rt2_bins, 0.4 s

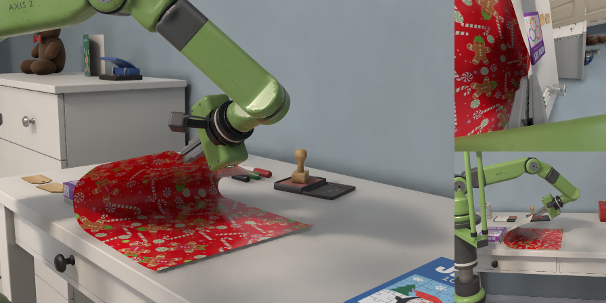R 401 32 120, -58 65 -49, -34 35 87, 2. Camera 549 -886 306, -8 98 -19, 100 8 0

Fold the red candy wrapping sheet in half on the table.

0 147 108 111 110 111 129 243
